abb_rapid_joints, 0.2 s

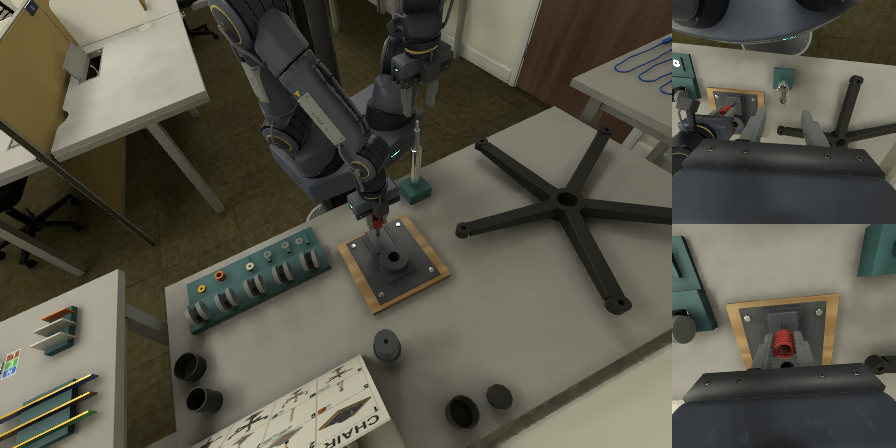R joints -27 26 -21 124 -18 36 35, 360 -167 786, 0 0 -100, 20 98 0, 28. L joints -51 11 -5 107 -13 76 39, 295 32 987, 0 0 -100, 20 98 0, 50. Torso joints 404. Base. Camera 737 -422 1426, -56 22 -80, 57 80 -18
T_ROB_R: MoveAbsJ [-27.5,26.4,-21.1,123.9,-18.1,35.7,35.2], vmax, fine, tool0;
T_ROB_R: g_MoveTo 27.7;
T_ROB_L: MoveAbsJ [-51.4,11.4,-5.4,107.3,-13.2,76.4,39.2], vmax, fine, tool0;
T_ROB_L: g_MoveTo 50.0;
Set_torso [404.4];
Set_base [0.0,0.0,0.0];

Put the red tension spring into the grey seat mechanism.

T_ROB_R: MoveAbsJ [-26.0,29.5,-21.2,124.5,-18.3,31.7,34.9], vmax, fine, tool0;
T_ROB_R: g_MoveTo 25.7;
Set_base [0.1,0.0,0.0];
